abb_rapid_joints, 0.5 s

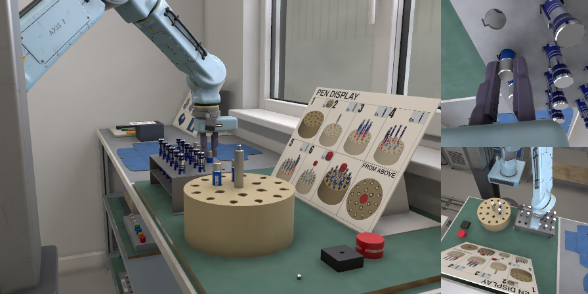R joints 53 45 -11 87 -5 58 -82, 355 -501 125, 0 0 -100, 0 100 0, 15. Torso joints 524. Camera -627 -163 350, 92 -35 -20, -36 -93 0
MoveAbsJ [52.8,44.7,-10.9,86.5,-5.5,57.9,-82.3], vmax, fine, tool0;
g_MoveTo 14.9;
Set_torso [524.1];

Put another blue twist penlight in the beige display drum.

MoveAbsJ [52.5,40.1,-11.6,83.7,-9.4,66.8,-84.2], vmax, fine, tool0;
g_MoveTo 10.1;
